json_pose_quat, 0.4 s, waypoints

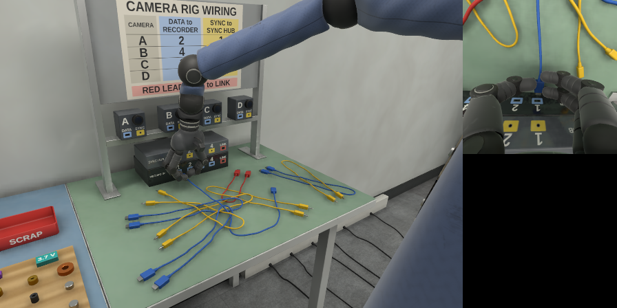R 921 -28 835, 11 7 -99, -5 100 6, 7, tips 0 -17 159, 15 10 161, -15 15 161. Base. Camera 63 336 1296, 78 -50 -38, -53 -85 2
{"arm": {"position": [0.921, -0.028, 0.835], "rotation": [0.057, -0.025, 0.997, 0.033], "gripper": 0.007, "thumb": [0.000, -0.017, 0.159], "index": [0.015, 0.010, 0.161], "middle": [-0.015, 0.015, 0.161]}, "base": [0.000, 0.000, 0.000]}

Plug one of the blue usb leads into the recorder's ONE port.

{"arm": {"position": [0.940, -0.028, 0.835], "rotation": [0.061, -0.025, 0.997, 0.033], "gripper": 0.000, "thumb": [0.000, -0.002, 0.149], "index": [0.015, -0.003, 0.152], "middle": [-0.015, 0.000, 0.151]}, "base": [0.000, 0.001, 0.000]}
